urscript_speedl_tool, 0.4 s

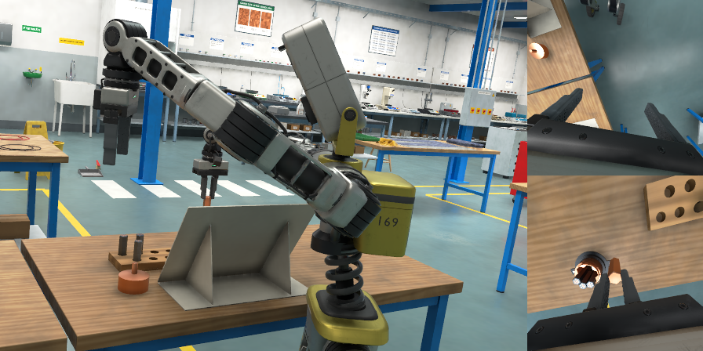R -136 450 1934, 0 100 -1, -85 0 -52, 22. L -251 189 1069, 0 100 0, 5 0 -100, 110. Base. Camera 637, 2 18 98, 99 -12 0

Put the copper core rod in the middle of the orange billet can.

speedl(in_tool([-0.065, -0.179, -0.005, 0.00, 0.00, 0.00]), a=5) # right
rq_move(255) # right
speedl(in_tool([0.000, 0.000, 0.000, 0.00, 0.00, 0.00]), a=5) # left
rq_move(0) # left
set_base([0.000, 0.000, 0.000])
